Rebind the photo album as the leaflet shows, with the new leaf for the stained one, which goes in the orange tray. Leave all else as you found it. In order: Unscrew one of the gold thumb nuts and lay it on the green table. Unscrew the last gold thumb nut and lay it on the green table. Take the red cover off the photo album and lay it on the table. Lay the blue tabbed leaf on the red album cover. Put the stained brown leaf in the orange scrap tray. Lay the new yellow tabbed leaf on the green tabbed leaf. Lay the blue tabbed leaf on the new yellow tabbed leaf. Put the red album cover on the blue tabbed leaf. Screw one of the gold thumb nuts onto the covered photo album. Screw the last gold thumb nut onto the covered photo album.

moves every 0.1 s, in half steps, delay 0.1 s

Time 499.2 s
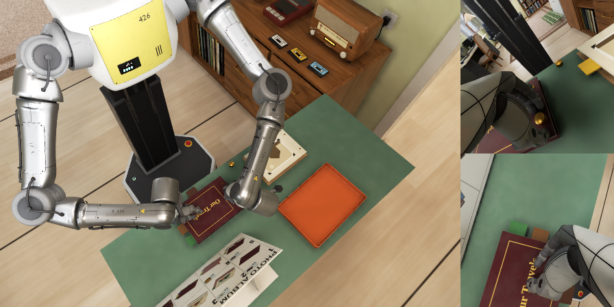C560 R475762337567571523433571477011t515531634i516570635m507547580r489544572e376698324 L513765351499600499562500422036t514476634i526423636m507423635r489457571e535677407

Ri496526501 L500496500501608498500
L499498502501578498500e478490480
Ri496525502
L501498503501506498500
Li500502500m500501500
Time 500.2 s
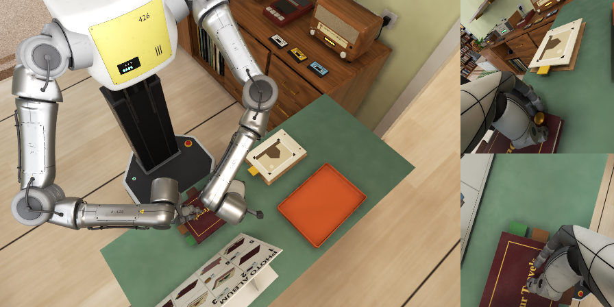C560 R475762336567570523434571477010t515531634i516569635m507547580r489544572e376698324 L513764351500600500491500400027t515472634i526430636m507428636r489457571e527674399

Lt501494500i500506500m500506500
Lt501494500i500502500m500506500
Lt501495500i500501499m500501500
Ri496527501 Lt500496499i499505499m500502499
Lt501492497i499508498m500505497r500499498
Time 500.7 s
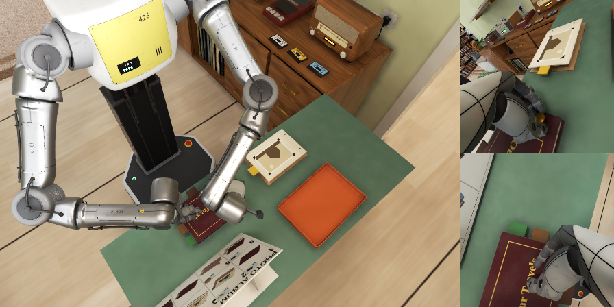C560 R475762336567570523434571477011t515531634i516569635m507547580r489544572e376698324 L513764351500600500491500400016t516466635i526435636m507434636r489457571e527674399

Lt501490497i499509498m500506497r500500497
Lt501490497r500500497
Lt501490497i498507498r500500497
Lt501489497m500506498r500500497
Lt501489497r500500497
Lt501489497r500499497
L501498503500468500500t501489496r500499497
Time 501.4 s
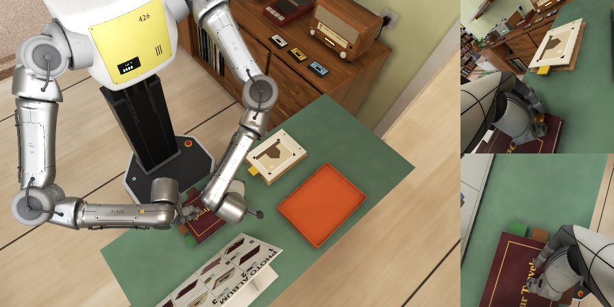C560 R475762336567570523434571477011t515531634i516569635m507547580r489544572e376698324 L513765351500600500491500400014t516465634i526436636m507434636r489456565e527674399

L501498503500422500500t501489496r500499497
L501498503500398500500t501488496i498508497e525512524
Ri497528501 L501498503500392500500t501486496m499507497r500499498
L499498502499392502500t501486496e557508551
L500498500497392501500t501486496r500498499
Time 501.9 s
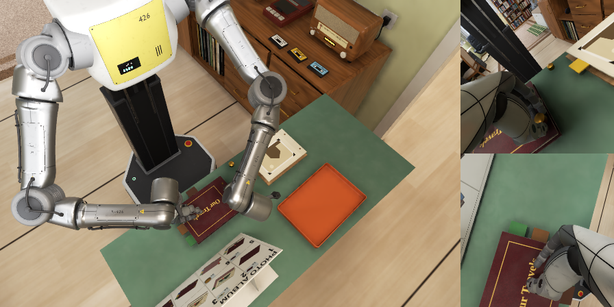C560 R475762336567570523434571477011t515531634i516569635m507547580r489544572e376698324 L513765351501600501565500424014t516466634i526436636m507435635r489455561e533677405

L502498501497390501500t501486496i499508497
L502498501499390502500t501486496e571510590
L502498501498392503500t501486496
L502498501497392501500t501487496
Ri496527501 L502498501496396499500t501487496e549494584
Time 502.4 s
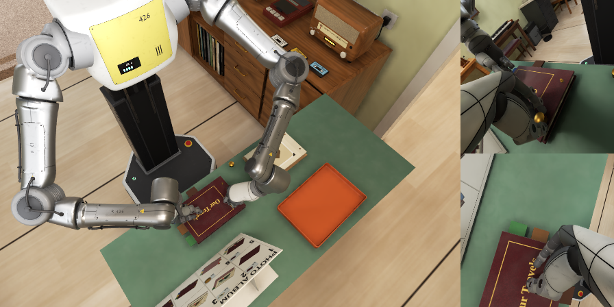C560 R475762336567570523434571477011t515531634i516570635m507547580r489544572e375698324 L513765351501600501598499518013t516465634i527436636m506435635r489453560e552679427

L499500502497404501500t500487496i497509497e529518581
L499500502496410502500t500488496e503562587
L497498501496410499500t500487496
L497500501496406499500t500487496i498509497
L497500501497400498500t500487496
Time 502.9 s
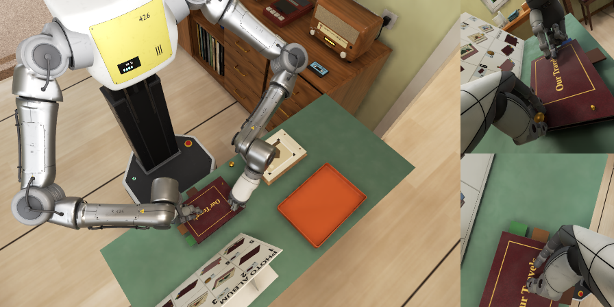C560 R475762336567571523434571477011t515531634i516570635m507547580r489544572e376698324 L513764351500600502547498588013t516465634i526436636m506435635r489453560e556689450

L499498502497394498500t500487496
L500498500498390496500t500487496
L498498499499390494500t500487496
L500500500499390494500t500487496
L500500500501390496500t500487496e383552444
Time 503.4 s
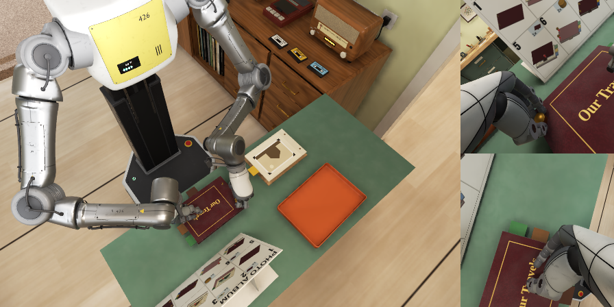C560 R475762336567570523434571476011t515531634i516570635m507547580r489544572e376698324 L513764351498600500449499586013t516465634i526436636m506436635r489453560e530720459

L499498502501390496500t500486496m500505498e398528425
L499498502503398495500t500486496
L499498502503438495500t500486496
Lt500486496
Lt500486496
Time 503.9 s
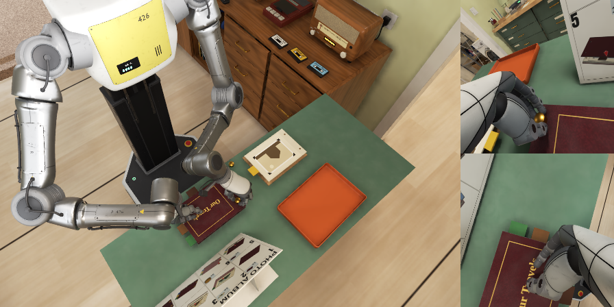C560 R475762336567570523434571477011t515531634i516569635m507547580r489544572e376698324 L513764351499600500403499523013t516465634i526436636m506436635r489453560e504728444

L501498503501500498500t500486496
Lt500490497i499506498m500504498
Lt500497499i500502499m500501499
Lt500501500i500499500m500499500
hold
Lt500501500i499499500m500499500
Ri497527501 Lm500499500
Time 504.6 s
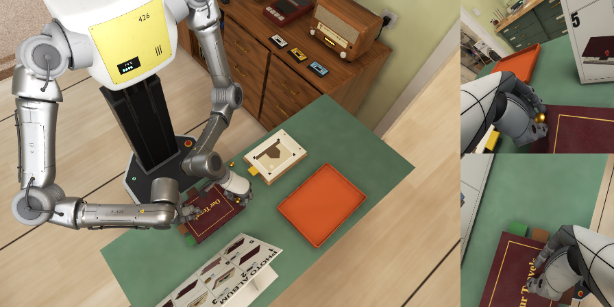C560 R475762336567570523434571477011t515531634i516570635m507547580r489544572e376698324 L513764351500600500403500523017t516467634i526434636m506434635r489453560e503728443

Lt500503500i500497500m500497500
Lt499507500i500492500m500493500r500502503
Lt499509500i499488499m500490500r500503507
Lt499506500i499492500r500503507
Lt500502500r500501506
Lr500500504
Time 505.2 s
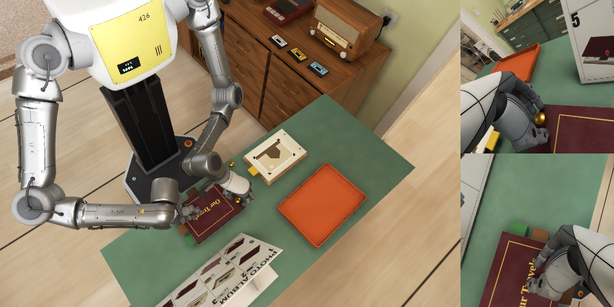C560 R475762336567570523434571477011t515531634i516570635m507547580r489544572e376698324 L513764351500600500403500523036t514476634i525423635m506424635r489456566e503728443

L502500501500506500500i500501500m501500500r500500503
L502500501500546500500e549494531
L502500501500588500500
Ri496528501 L503498502499606502500e613470568
L501498503499610502500
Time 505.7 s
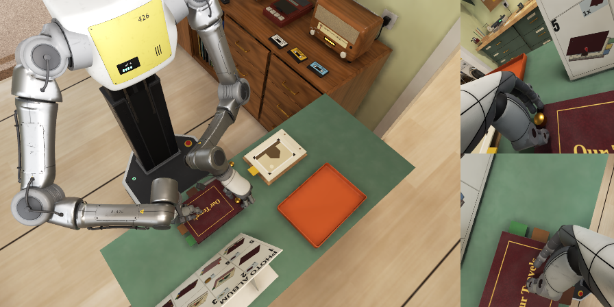C560 R475762336567570523434571477011t515531634i516569635m507547580r489544572e376698324 L513765351501600501416500554037t514476634i525423636m507423635r489456571e513727450

L501498503499610502500e621434547
L501498503499610504500
L501498503499610504500
L499498502499610504500
L502498501499602504500
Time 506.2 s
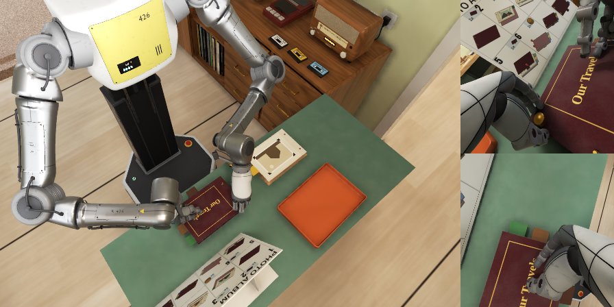C560 R475762336567571523433571477011t515531634i516570635m507547580r489544572e376698324 L513765351502600501504499600036t514476634i525423636m507423635r489456571e544708458

L504498501501592506500
L504498501502584504500
L504498501502580501500i501500500
L503498502502582501500
L499498502503592502500
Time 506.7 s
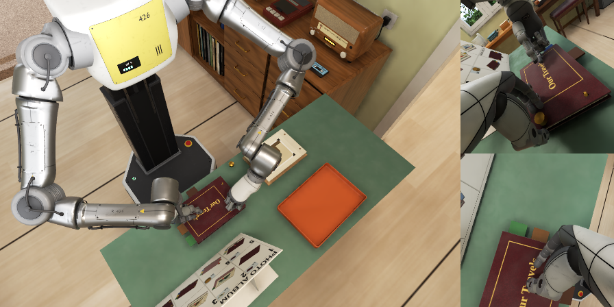C560 R475762336567571523433571477011t515531634i516570635m507547580r489544572e376698324 L514765351502600499579499561037t514476634i525423636m507423635r489456571e559676440

L497498501503604502500
L496496499502610501500
L496496499502610501500
L497498501503610499500e417496399
L497498501504610498500
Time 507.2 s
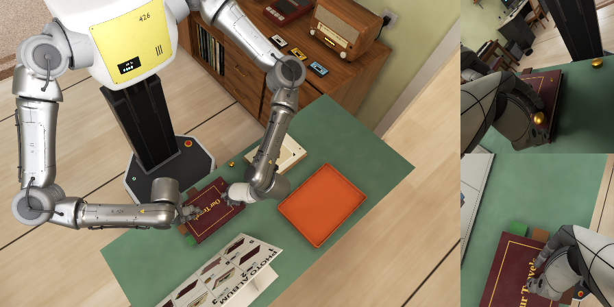C560 R475762336567571523433571477011t515531634i516570635m507547580r489544572e376698324 L514765351500600498596500471036t514476634i526423636m507423635r489456571e546677419

Ri497527501 L497496501502610497500i499500500
L499498502502610497500e429490437
L499498502502608497500
L500498500502608497500
L500498500501574498500
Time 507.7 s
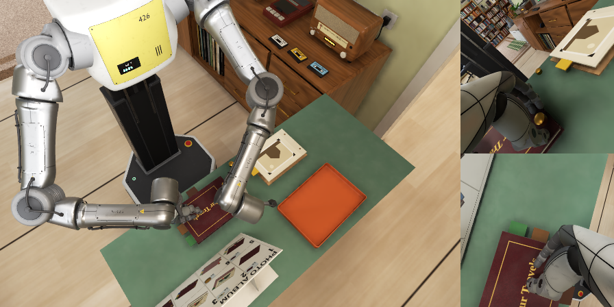C560 R475762336567570523434571477011t515531634i516569635m507547580r489544572e376698324 L513765351499600499524500403036t514476634i525423636m507423635r489456571e529675401

L501498503501530498500
hold
Li500501500m500501500
Lt501496500i500505500m500505500
hold
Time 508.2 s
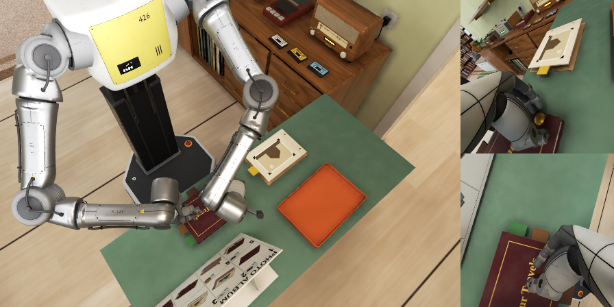C560 R475762336567570523434571477011t515531634i516570635m507547580r489544572e376698324 L513764351499600500490500400036t514476634i525424636m507423635r489456571e527674399

Lt501496500i500505500m500505500
Ri496527501 Lt501497500i500505500m500505500
Lt500497500i500505500m500505500
Lt500497501i500506500m500505500
Ri496526501 Lt501497501i500506500m500505500
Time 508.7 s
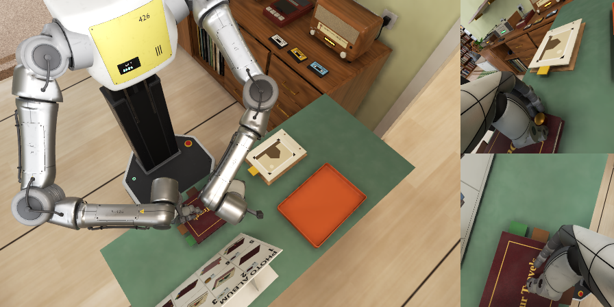C560 R475762336567570523434571477011t515531634i516570635m507547580r489544572e376698324 L513764351500600500491500400022t515470634i525432636m507432635r489456571e527674399

Lt501496500i500506500m500506500
Lt501494500i500500499m500501500
L500500500t501496499i500503499m499502499
Ri497526502 Lt501491497i499506498m499505497r500500499
Lt501487495i499510497m499508496r500500497
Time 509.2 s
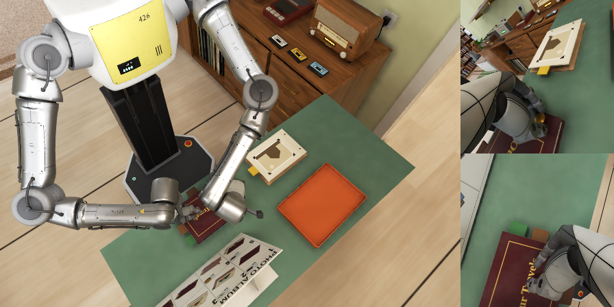C560 R475762336567570523434571477011t515531634i516570635m507547580r489544572e376698324 L513764351500600500491500400016t516467635i526435636m507435636r489456571e527674399

Lt501485496i498510497m500509497
Lt501486496m500508497r500500497
Lt501486496r500500497
Lt501486496r500500497
Ri496526501 Lt501486496r500500497
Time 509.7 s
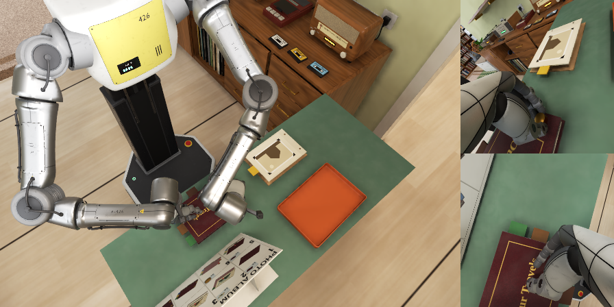C560 R475762336567570523434571477011t515531634i516569636m507547580r489544572e376698324 L513764351500600500491500400014t516466634i526436636m507436636r489456567e527674399

L500498500500496500500t501486496r500499497e495494497
L502498501500462500500t501486496r500499497
L502498501498420499500t501486496
L502498501500396500500t501486496r500499498e526512525
L502498501499390502500t501486496
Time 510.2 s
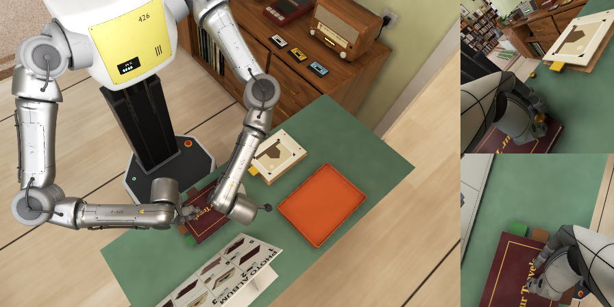C560 R475762336567570523434571477011t515531634i516569636m507547580r489544572e376698324 L513764351501600500530500405014t516466634i526436636m507436636r489455562e528675400

L502500501499390502500t501486496r500499499e560508554
L502498501499390502500t501486496r499499499
Ri497527500 L502498501499388502500t501486496
L502498501499390502500t500486496e573506591
L503500502498390503500t500486496
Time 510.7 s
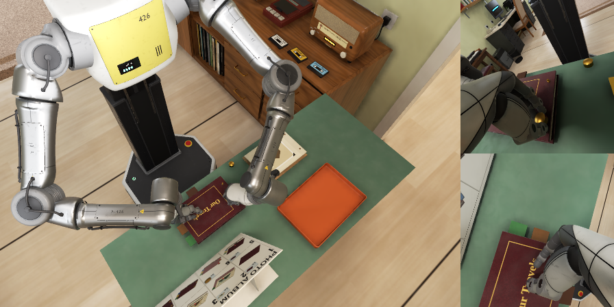C560 R475762336567570523434571477011t515531634i516569635m507547580r489544572e375698324 L513764351501600501595499468014t516466634i526436636m507436635r489454560e545677416

L503500502497390501500t500486496e561492591
L503500502497396501500t500486496m500506497
Ri496525502 L502500504496408502500t500486496e531510575
L501500503496414502500t500486496i498510496e511552583
L498500503497414501500t500486496m499507497
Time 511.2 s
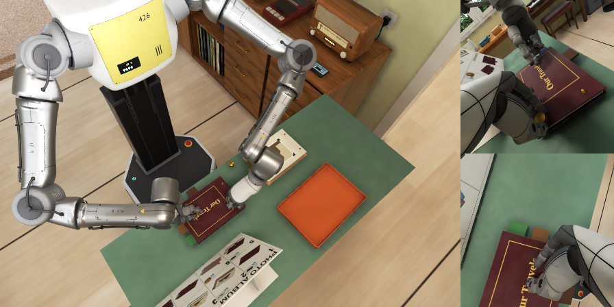C560 R475762336567571523434571476011t515531634i516570635m507547580r489544572e376698324 L514764351501600501575498566014t516465634i526435636m507436635r488454560e559676438

L498500503497412501500t500486496
L496500502497406501500t500486496
L497500501496396499500t500486496
L499500502497390498500t500486495i498509497
L499500502498388499500t500485495
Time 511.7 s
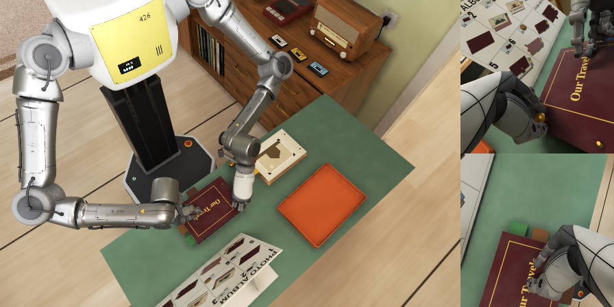C560 R475762336567571523433571476011t515531634i516570635m507547580r489544572e376698324 L513764351499600501495499600013t516466634i526436635m507437635r488454560e547705457

L497500501499390497500t500486496
L497500501501390496500t500486496
L497500501501388496500t500486496m500505498e393538434
L497498501499390497500t500485496
L497498501501422496500t500485496e430508440
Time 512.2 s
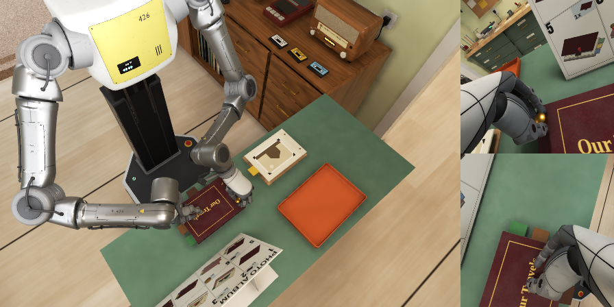C560 R475762336567570523434571476011t515531634i516570635m507547580r489544572e376698324 L514764351499600500411499546014t516466634i526436635m507437635r488454560e516725450

Ri497525501 L497500501502466497500t500485495
Ri497525502 Lt500486496
Lt500486496
Lt500487496
Lt500494499i499504499m500502499
Lt500501500i500499500m500499500
